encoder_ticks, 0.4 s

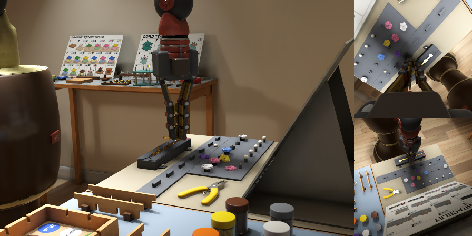R joints 17 21 37 91 0 31 48, 550 -160 66, 0 0 -100, -91 -41 0, 6. Torso joints 255. Camera 636 -1063 287, -9 97 -21, 100 9 -2
2244,2282,2472,3085,2050,2398,2597,6,255

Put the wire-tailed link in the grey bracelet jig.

2287,2259,2484,3111,2045,2383,3026,0,255
